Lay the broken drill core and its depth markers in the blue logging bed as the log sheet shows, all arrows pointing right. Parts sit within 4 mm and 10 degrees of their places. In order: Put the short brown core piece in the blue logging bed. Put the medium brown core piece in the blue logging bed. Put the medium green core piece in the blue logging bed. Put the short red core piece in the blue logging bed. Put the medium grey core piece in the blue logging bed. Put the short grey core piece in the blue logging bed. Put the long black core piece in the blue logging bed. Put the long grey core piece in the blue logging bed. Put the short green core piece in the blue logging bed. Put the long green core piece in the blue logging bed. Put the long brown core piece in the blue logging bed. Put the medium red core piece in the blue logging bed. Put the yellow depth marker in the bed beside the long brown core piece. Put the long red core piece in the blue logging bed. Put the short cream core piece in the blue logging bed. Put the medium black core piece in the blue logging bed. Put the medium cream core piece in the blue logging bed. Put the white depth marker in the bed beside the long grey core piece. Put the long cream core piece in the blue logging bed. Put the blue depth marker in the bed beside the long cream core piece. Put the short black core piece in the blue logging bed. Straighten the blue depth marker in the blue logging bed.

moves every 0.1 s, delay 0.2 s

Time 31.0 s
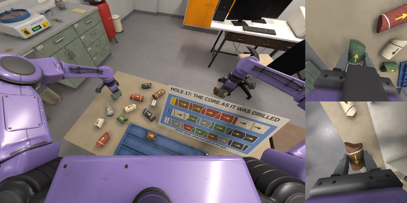C559 R610637349500600500442500418046e627561269 L431660358500600500566500425046e407550298 E500559

R492427497499483500500 L500499500
R482436492500469500500 L500498499
R468450486500457500500e498490498
R455466481500449500500
R446482477499445500500
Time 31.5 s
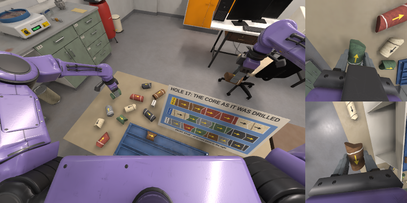C559 R608601348500600500457500410046e626552266 L431656358500600500566500425046e407549297 E500559

R442492476499444500500
R440497474499444500500
R440499474499444500500
R440499473499444501500e495500511
R440499474499444501500
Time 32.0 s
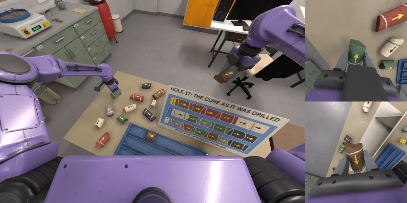C559 R586592339501600500537500407046e626551266 L431656358500600500566500425046e407549297 E500559

R440500474499444501500
R440500474499444501500
R440500474500444501500
R440499474500444501500
R440499474500444501500e477496530
